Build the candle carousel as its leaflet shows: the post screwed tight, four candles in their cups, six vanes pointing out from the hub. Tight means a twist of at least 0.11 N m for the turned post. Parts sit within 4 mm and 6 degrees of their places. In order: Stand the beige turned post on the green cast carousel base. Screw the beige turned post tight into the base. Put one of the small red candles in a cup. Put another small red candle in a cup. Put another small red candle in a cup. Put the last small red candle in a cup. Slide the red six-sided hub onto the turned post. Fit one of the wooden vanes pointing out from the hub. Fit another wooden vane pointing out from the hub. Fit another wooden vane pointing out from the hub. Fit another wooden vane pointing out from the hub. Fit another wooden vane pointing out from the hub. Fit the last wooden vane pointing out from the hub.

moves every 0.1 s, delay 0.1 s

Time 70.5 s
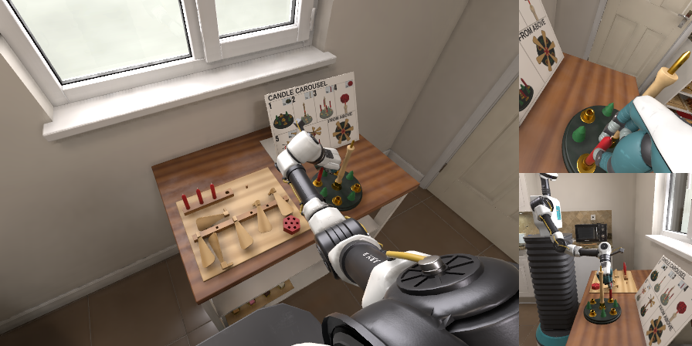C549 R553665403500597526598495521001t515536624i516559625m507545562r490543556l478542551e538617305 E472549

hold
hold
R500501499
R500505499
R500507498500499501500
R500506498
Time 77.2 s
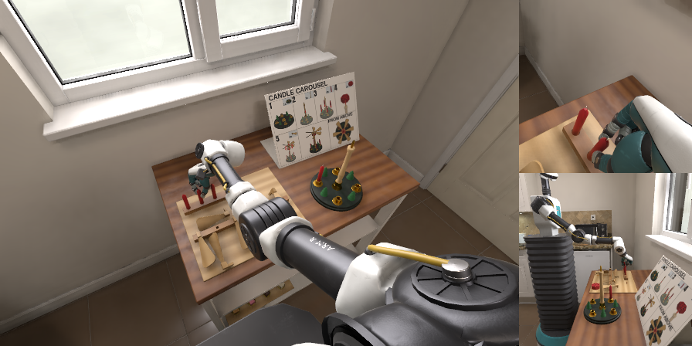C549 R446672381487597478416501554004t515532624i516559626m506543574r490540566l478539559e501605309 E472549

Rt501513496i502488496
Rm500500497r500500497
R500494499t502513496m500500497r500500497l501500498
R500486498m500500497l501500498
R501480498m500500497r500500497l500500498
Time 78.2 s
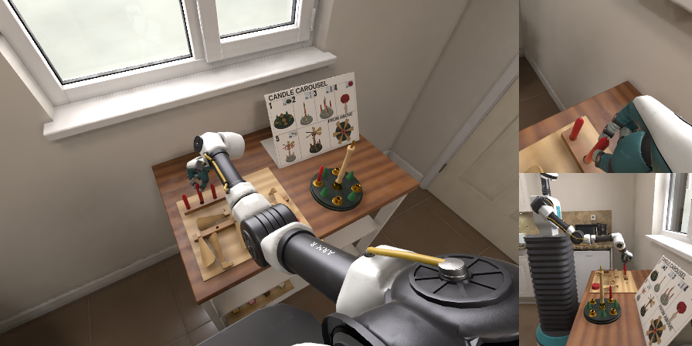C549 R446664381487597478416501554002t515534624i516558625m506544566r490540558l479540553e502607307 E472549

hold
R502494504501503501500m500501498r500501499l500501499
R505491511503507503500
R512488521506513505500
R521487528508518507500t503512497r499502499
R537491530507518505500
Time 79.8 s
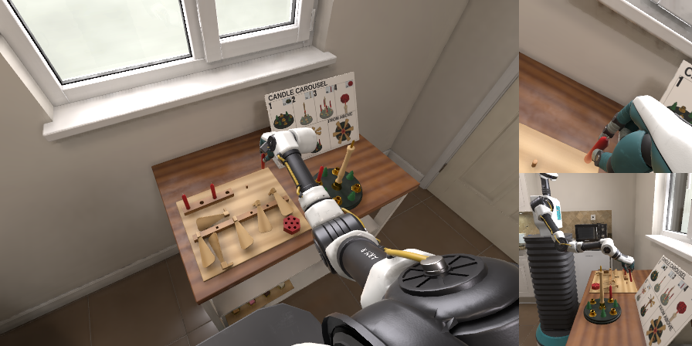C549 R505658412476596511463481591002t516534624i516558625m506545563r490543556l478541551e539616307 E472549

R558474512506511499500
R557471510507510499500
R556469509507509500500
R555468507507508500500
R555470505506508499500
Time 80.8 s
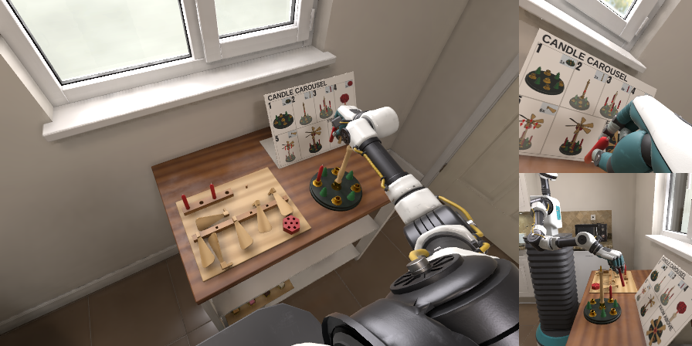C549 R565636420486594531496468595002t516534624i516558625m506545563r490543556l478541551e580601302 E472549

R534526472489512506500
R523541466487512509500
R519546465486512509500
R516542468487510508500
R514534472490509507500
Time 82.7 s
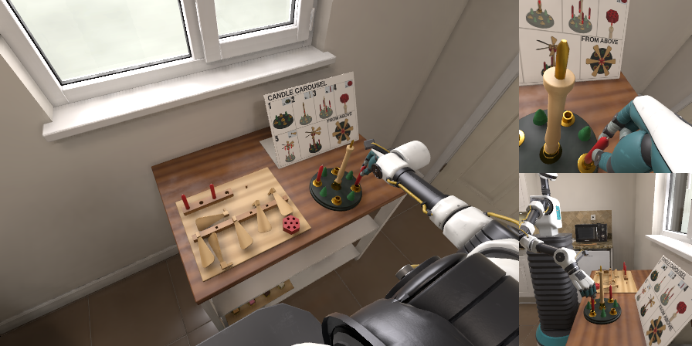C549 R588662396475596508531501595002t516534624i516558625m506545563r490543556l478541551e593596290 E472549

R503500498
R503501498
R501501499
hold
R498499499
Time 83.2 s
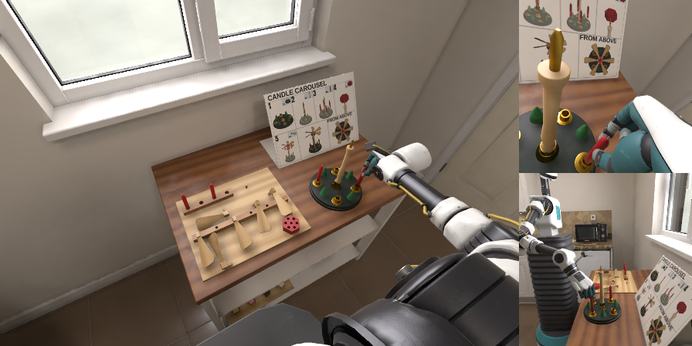C549 R589663396475597508531500595002t516534624i516558626m506545563r490543556l478541551e593596290 E472549

hold
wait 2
R499499498500500499500
R499500498
R498502499
R498503500
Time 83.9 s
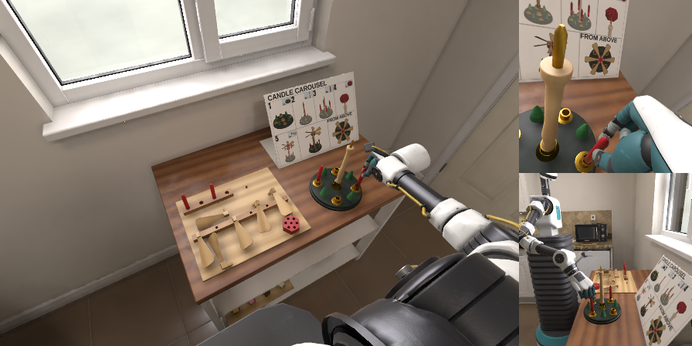C549 R589664396476597508531499595002t516534624i516558626m506545563r490543556l478541551e593597289 E472549

hold
R499499500501500500500
hold
hold
hold
R499501498
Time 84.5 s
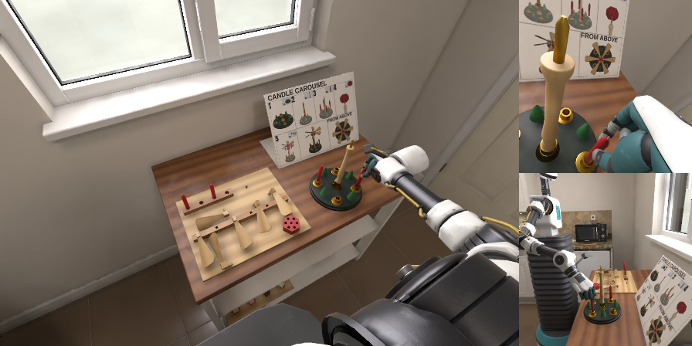C549 R589665396476597509531499595002t516534624i516558626m506545563r490543556l478541551e592598290 E472549

R499505498500500499500
R499507498501500499500
R499506499
R499503499
hold
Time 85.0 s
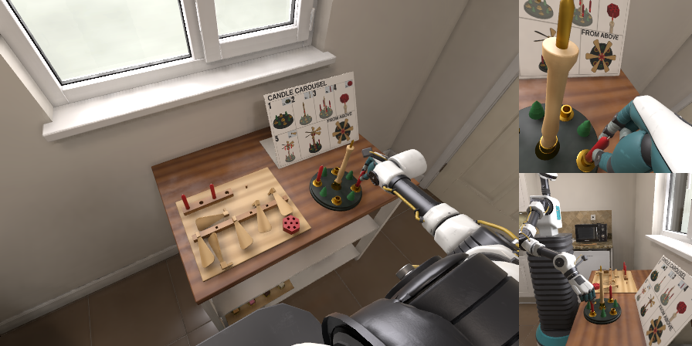C549 R589668396477597510531498595002t516534624i516558626m506545563r490543556l478541551e590600289 E472549

hold
Rt501506498i501494498
R499498499t500499500i500499500
Rt500498500i500502500
R499497499t500496500i499504500
R499492499t500493500i499509500m500500502r500499502l500500502
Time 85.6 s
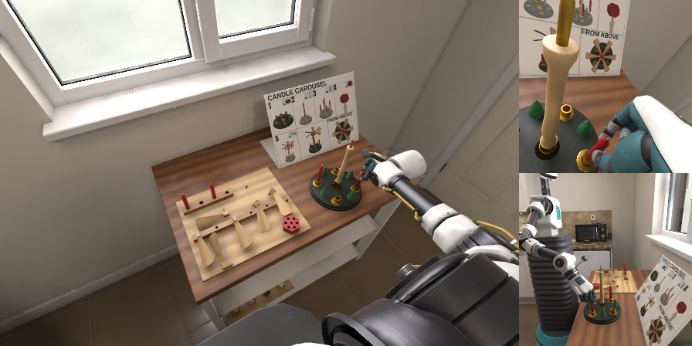C549 R589668396477597510531498595004t516533624i516559626m506545563r490543556l478541551e590601289 E472549

R498484500i499508500m500497504r501497503l500499504
R497473504t499496500i499505500m500500505r500499505l500499503
R496465510m500500504r500499503l501498505
R492459523502500501500m500500507r500501505l501500503
R485459535503499502500i500499500r500499505
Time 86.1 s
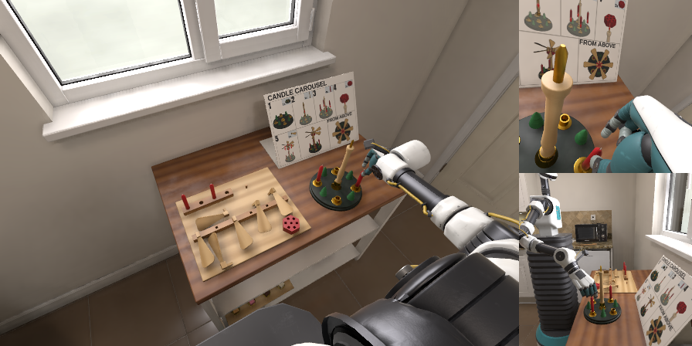C549 R589659398477597510531497595015t515526624i515568626m506544567r490541560l478540555e594595290 E472549

R475463539503496502500m500500505l500500502
R464468538503492503500r500500502l500499502
R453479531503488503500r500500501
R445490523503485502500
R441502512503484500500
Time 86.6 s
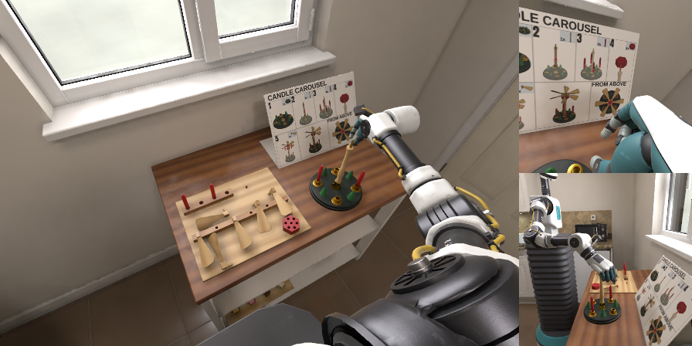C549 R575643416471595512521494598015t515526624i515567626m507543574r490541565l478539559e580598305 E472549

R440510504502485499500
R439518497501485499500
R441521492501486499500
R441524488501487499500
R442522485500488499500
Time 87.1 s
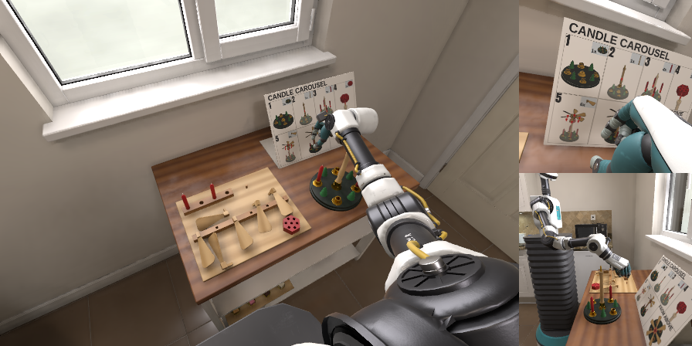C549 R544650419469595506493491599015t515526624i515567626m507543574r490540566l478539559e561605311 E472549

R442520482499488498500
R441518480499488498500
R440516479499487499500
R441512479499487499500
R441506478499488498500
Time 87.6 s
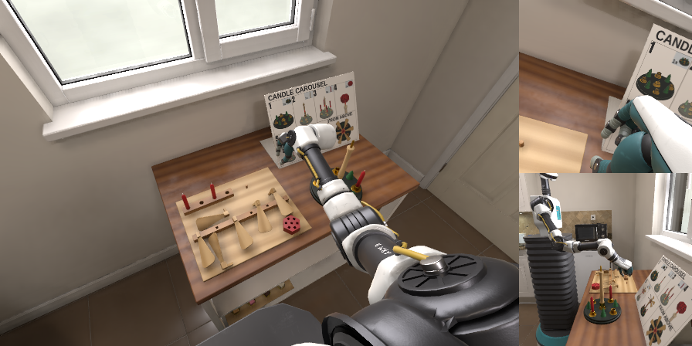C549 R513661410471596498471493595015t515526624i515567626m507543574r490540566l478539559e544613309 E472549

R440501477498487498500
R441497474498487499500
R442496473499487499500
R440496472499487499500
R441495474499487498500
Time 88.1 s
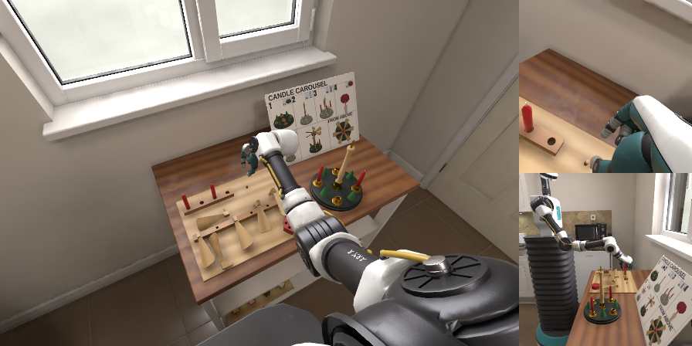C549 R483663398475596489450497586015t515526624i515567626m507543574r490540566l478539559e526616305 E472549

R447496477498488498500
R457497481499490499500
R470498487499494500500
R482499491499496500500
R493499495
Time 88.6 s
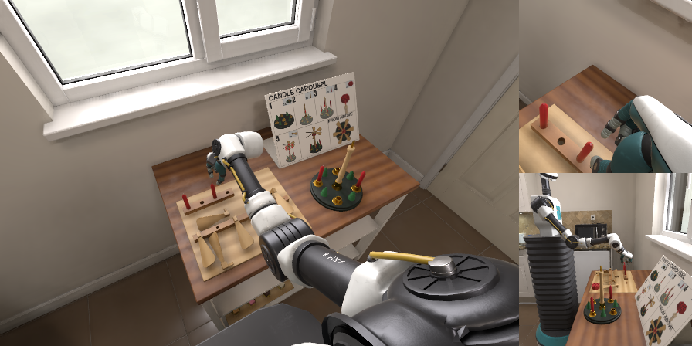C549 R459662388480597483434500575015t515526624i515567626m507543574r490540566l478539559e510614303 E472549

R498499497
hold
hold
R499504498501500500500t500499500i500502500
R499510497
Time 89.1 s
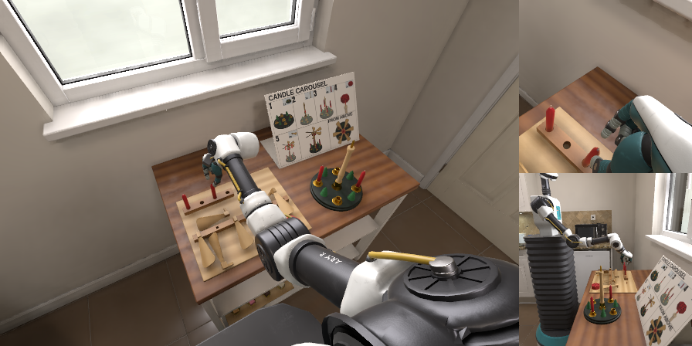C549 R457662387480596483433500574015t515526624i515567626m507543574r490540566l478539559e509614303 E472549

R500516497
R500517498t500499500
R500516499
R500512499
R500506499
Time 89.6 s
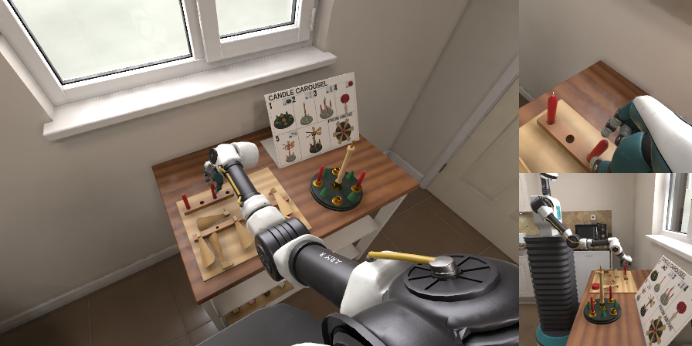C549 R457671386480597483433500574017t515524624i515569626m507544574r490540566l478539559e509614303 E472549

hold
hold
hold
Rt500505500i500494500
hold
Ri500493499
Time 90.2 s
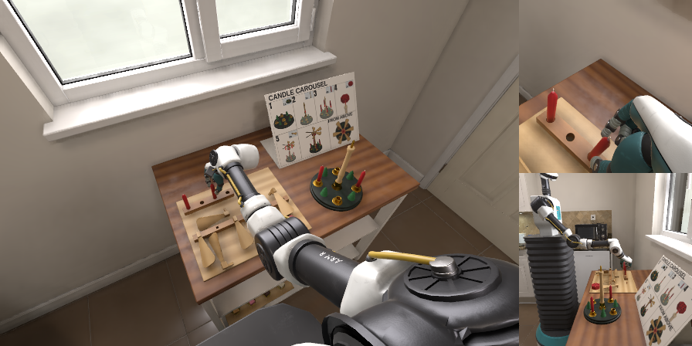C549 R457672387480597483433499574014t515526624i515566626m507544574r490540566l478539559e509613304 E472549

Rt500504500i501493499
Ri501494500
Rt500504500
Rt500504500i500496500
Rt500501500i500498500
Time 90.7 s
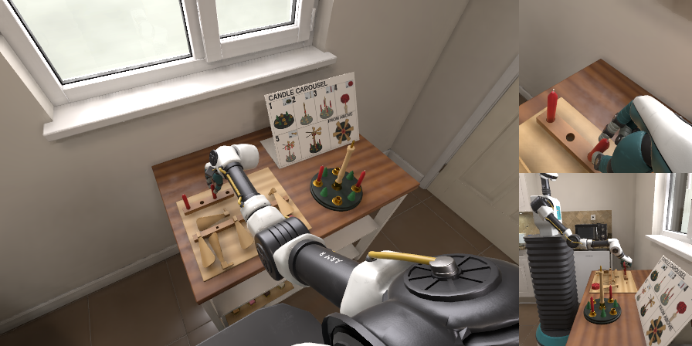C549 R457672387480597483433499574004t515532624i516559626m507544574r490540566l478539559e509613304 E472549

Rt501505499i501493498m500500499r500500499
Rt501510497i502489496m500500497r500500497l501500497
Rt501513496i502487495
Rm500500497r500500497
R499494499t501514496i502487496m500500497r500500497l501501498
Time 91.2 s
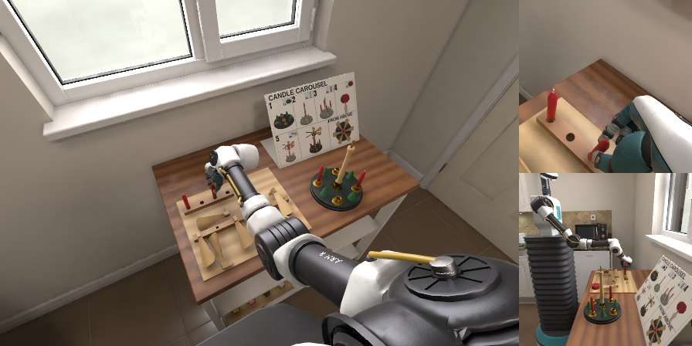C549 R457672386480597483433499574002t515533624i516556625m507544571r490540563l479539557e509613304 E472549

R499486499m500500497l501501498
R499480499i502487495m500500497r500500497l500501498
R499479499
R499484499m500500497r500501497l500500498
R500491499
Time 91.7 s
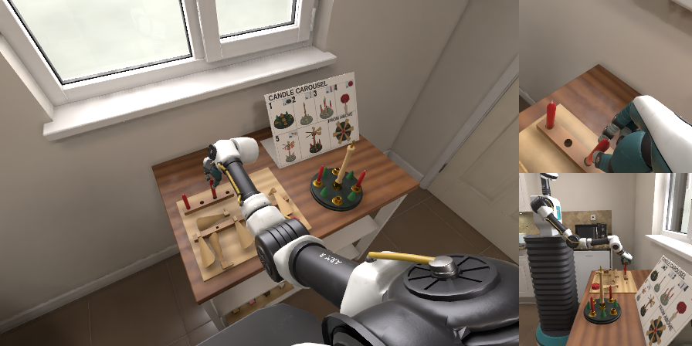C549 R456665387480597483433499574002t515533624i516556625m507544567r490540559l479540554e509614303 E472549

R500496499m500500497r500501498l500501498
hold
Rm500501498r499501499
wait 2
Rm500500499r500501499l500501499
R501498498
hold
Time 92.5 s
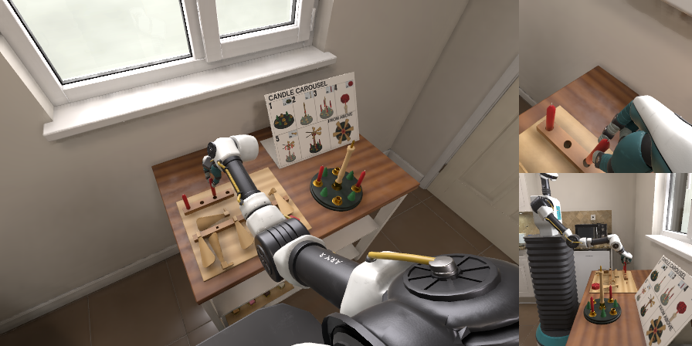C549 R457664387480597483433499574003t515533624i516556625m507545563r490542557l478542552e509614303 E472549

hold
hold
R506495499500502500500
R515491498500504500500
R530486496500508500500
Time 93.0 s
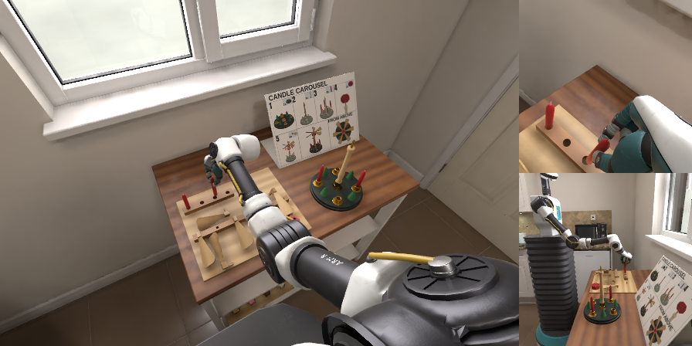C549 R459663387480597483434500575003t515533624i516556625m507545563r490543556l478542551e510614302 E472549

R543481495500511500500
R555481495500514500500
R561483496499517500500
R566488496499518500500
R567491497499518500500
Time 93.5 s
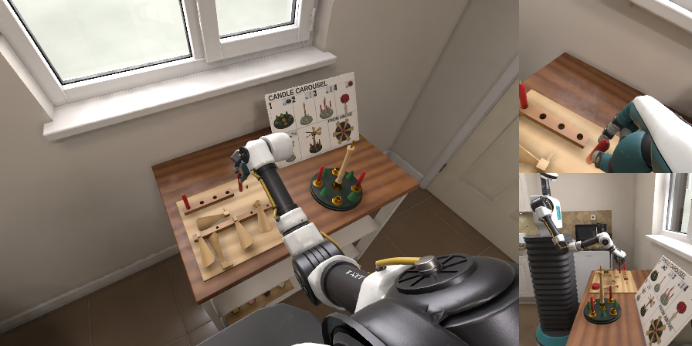C549 R484655385476597489455499589003t515533624i516556625m507545563r490543556l478542551e527623295 E472549

R568495496499518500500
R569497496500518500500
R568498495500518500500
R567498495499518500500
R567499494499518500500
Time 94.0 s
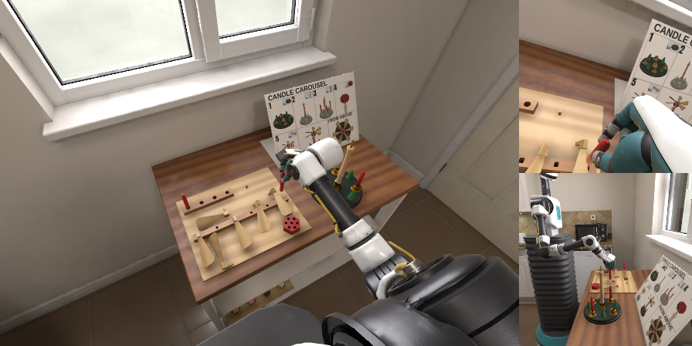C549 R520654383474596496486500599003t515533624i516556625m507545563r490543556l478542551e561622288 E472549

R566500495500518500500
R567504495500518500500
R565508496499518500500
R559512498499517500500
R549513499500514500500
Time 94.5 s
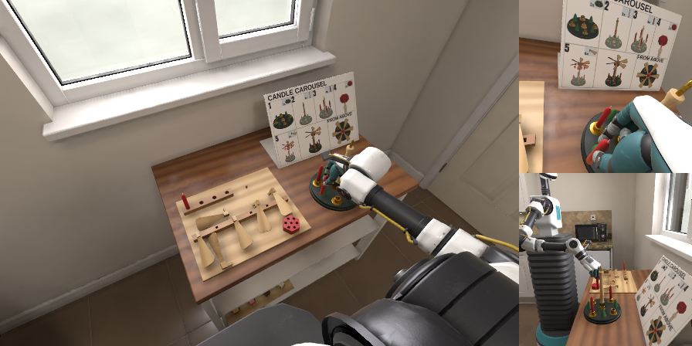C549 R554656381473596504518501598003t514533624i516556625m507545563r490543556l478542551e593602282 E472549

R534511500500510500500t503514496i502488496
R521506500500506500500
R510502500500503499500
hold
hold
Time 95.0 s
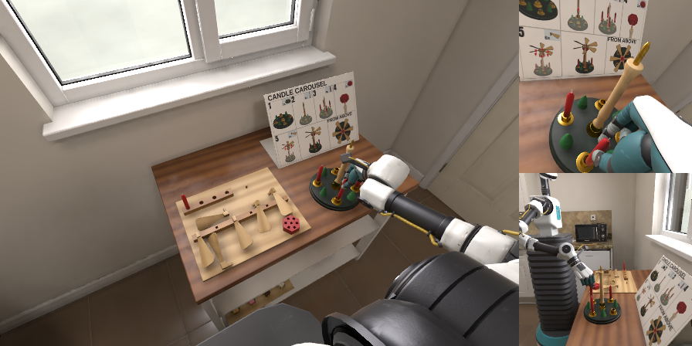C549 R568661381474596507531501595002t515533624i516557626m507545563r490543556l478542551e599593280 E472549

hold
hold
hold
R498499500
hold
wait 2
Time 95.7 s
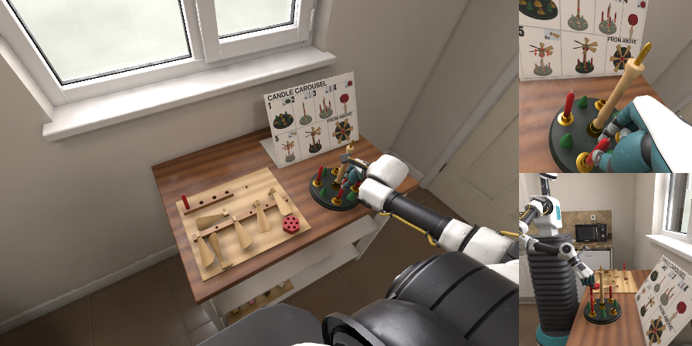C549 R568661381474596507531501595002t515533624i516557626m507545563r490543556l478542551e599594280 E472549

R498501501502500500500
R498504502504500500500t501512496i502486495
R498505501
R498504500
hold
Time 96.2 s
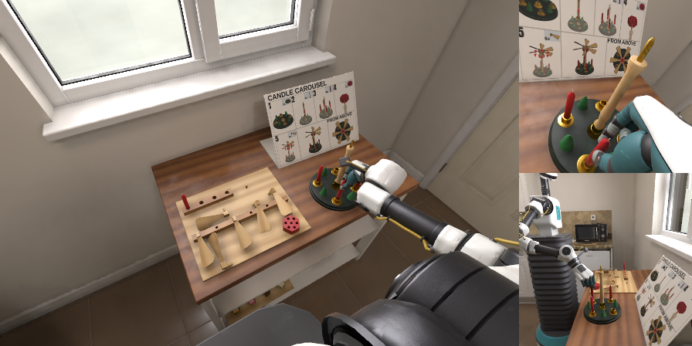C549 R567663382474596510531498595003t515533624i516556626m507545563r490543556l478542551e597597279 E472549

hold
hold
R500498500500500499500
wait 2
R500499499
hold
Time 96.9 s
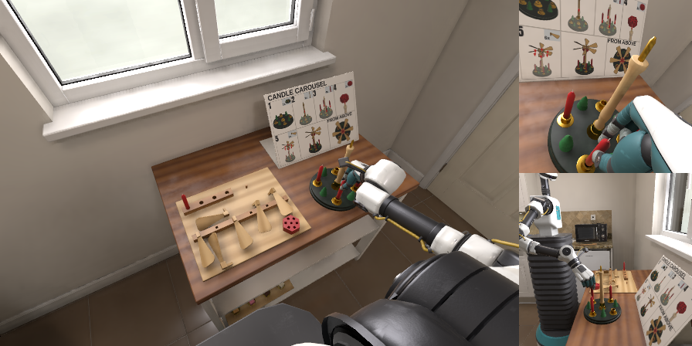C549 R568663382475596510531498595003t515533624i516556626m507545563r490543556l478542551e596598279 E472549

hold
hold
R498499500499500500500
hold
R498501499
R499503499
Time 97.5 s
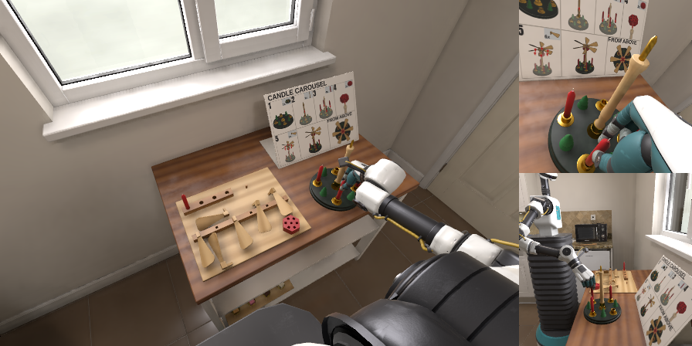C549 R568664382475596510530499595003t515533624i516556626m507545563r490543556l478542551e596599279 E472549

hold
hold
hold
R498502500
R498505500
R498508499
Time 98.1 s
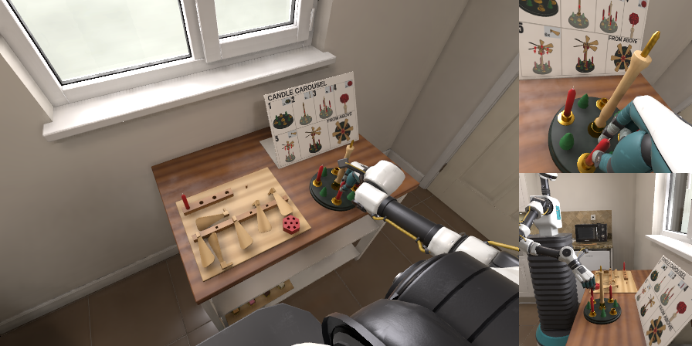C549 R568665382475596510530499595003t515533624i516556626m507545563r490543556l478542551e595600279 E472549

R499508499
hold
hold
R499500499500500499500
R499500500
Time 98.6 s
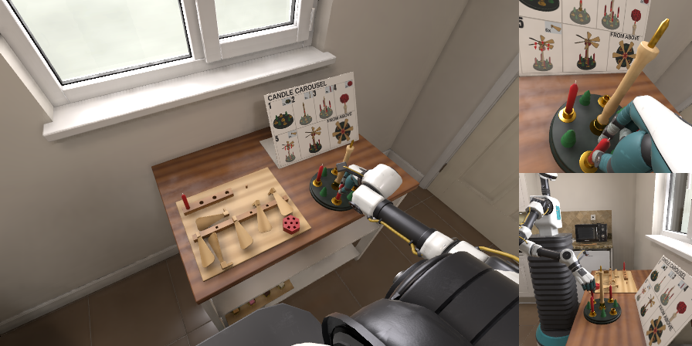C549 R567668382475596510530498595003t515533624i516556626m507545563r490543556l478542551e593603278 E472549

hold
Rt500507498i501493498
R500499499t500501500i500499500
Rt500498500i500502500
Rt500496500i499504500
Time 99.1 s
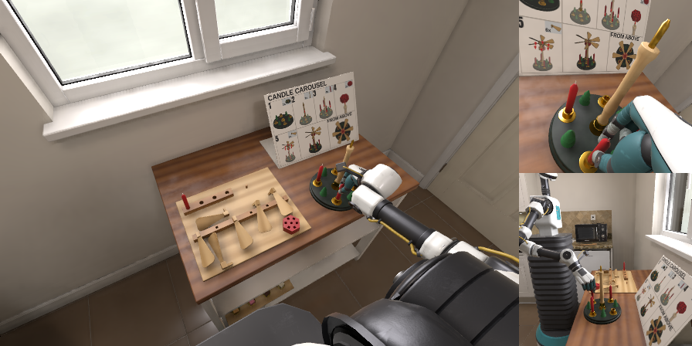C549 R568668382475596510530498595003t515533624i516557626m507545563r490543556l478542551e593604278 E472549

R499496500t500491500i499511499m500500502r500499502l500499501
R499489500m500497504r500497503l501498505
R495481500502499498500t500498500i500506500m500499507r500498506l500499503
R488474499504496495500m500500504r500499504l501498505
R476475500508491491500m500500503r500500503l500500503
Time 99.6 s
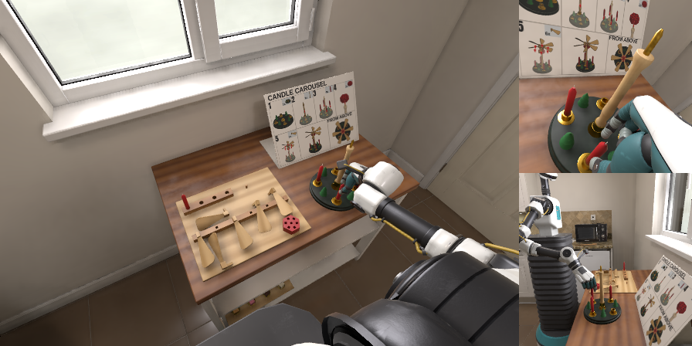C549 R567665382476597510530497595016t515524624i515568625m507543567r490540559l478541554e595601278 E472549

R463485500513487485500m499500502r500500502
R453494503516483481500r500500502l500500502
R447497506517481480500m500500502r500500502
R447499512515480479500m500500502r500500502
R449501517513481478500m500500502r500500502l501500501
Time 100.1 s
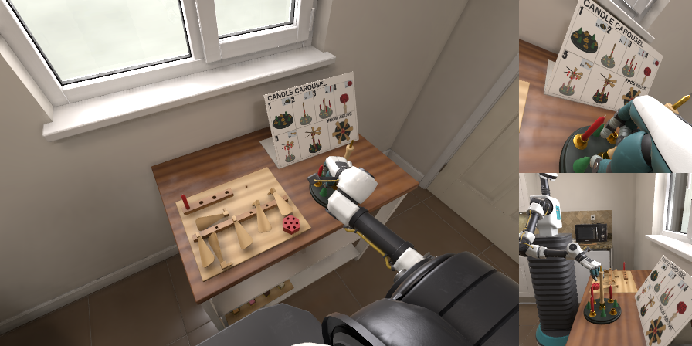C549 R549658385498596529502471596014t515526624i515568626m506543571r490540564l478540558e581616273 E472549

R449504523511481477500m500500502r500500502
R450509526508483475500m500500502l501499501
R451511528503486472500m500501502
R451512529498490470500
R454507526495495471500
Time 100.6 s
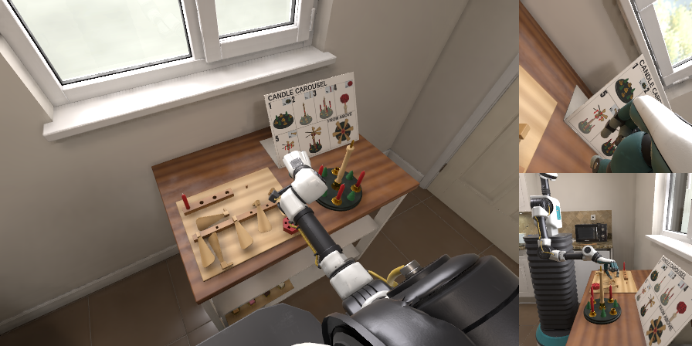C549 R525661397526585546458466584014t515526624i515568626m506543574r490540566l479539560e546629279 E472549

R457502520492498473500
R465497514492500478500
R477496508495501486500
R488497503498500492500
R496497499499500497500
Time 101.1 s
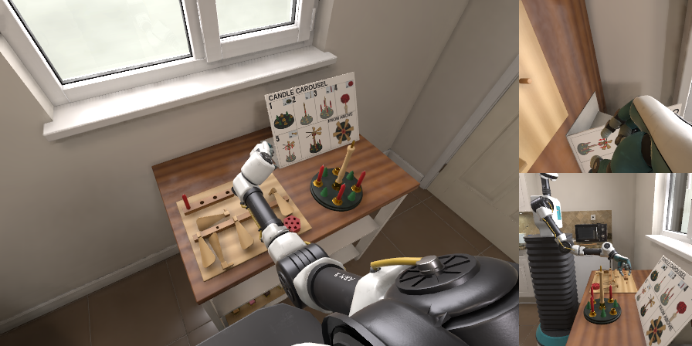C549 R508662407558572539447498585014t515526624i515568626m506544574r490540566l479539560e518622294 E472549

hold
hold
R499499499
hold
B500500501
